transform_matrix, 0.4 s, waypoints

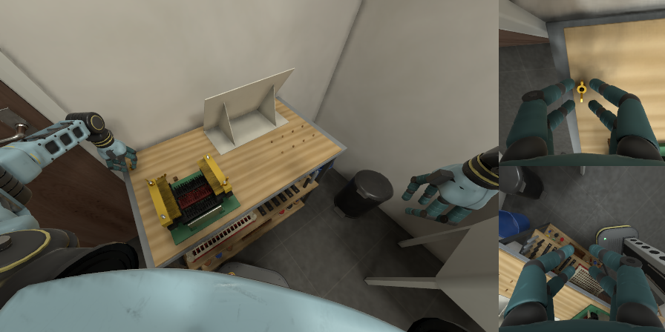R 355 -350 233, 0 0 -100, -99 11 0, 20, tips 18 -18 131, 19 18 131, -19 18 131, -19 -18 131. L 427 598 44, 0 0 -100, 64 -77 0, 20, tips 19 18 131, 19 -18 131, -19 -18 131, -19 18 131. Base. Head 11 54. Camera 124 15 611, 57 11 -81, 20 -98 0
right matrix: -0.110 -0.994 0.002 0.355 -0.994 0.110 -0.002 -0.350 0.002 -0.002 -1.000 0.233; gripper: 0.020; thumb: 0.018 -0.018 0.131; index: 0.019 0.018 0.131; middle: -0.019 0.018 0.131; ring: -0.019 -0.018 0.131
left matrix: 0.769 0.639 -0.003 0.427 0.639 -0.769 -0.003 0.598 -0.004 0.000 -1.000 0.044; gripper: 0.020; thumb: 0.019 0.018 0.131; index: 0.019 -0.018 0.131; middle: -0.019 -0.018 0.131; ring: -0.019 0.018 0.131
base: 0.000 0.000 0.000
head: 0.199 0.949

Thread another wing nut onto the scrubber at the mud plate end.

right matrix: -0.110 -0.994 0.004 0.355 -0.994 0.110 -0.002 -0.351 0.002 -0.005 -1.000 0.233
left matrix: 0.769 0.639 0.001 0.427 0.639 -0.769 0.004 0.598 0.004 -0.003 -1.000 0.031
base: 0.000 0.000 -0.001
head: 0.196 0.949
